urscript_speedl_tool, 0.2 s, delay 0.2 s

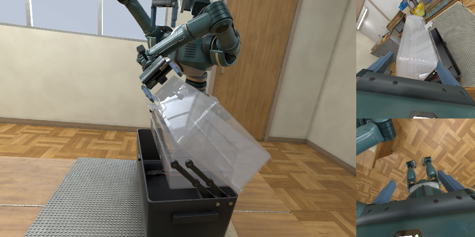R -80 -103 1052, 0 100 0, -77 0 63, 110. L -30 114 710, 42 31 -85, -65 76 -4, 110. Camera 401, 3 29 96, 99 -11 0

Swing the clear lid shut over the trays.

speedl(in_tool([0.000, 0.000, 0.000, 0.00, 0.00, 0.00]), a=5) # right
rq_move(0) # right
speedl(in_tool([0.005, 0.024, 0.006, 0.02, 0.05, 0.11]), a=5) # left
rq_move(0) # left
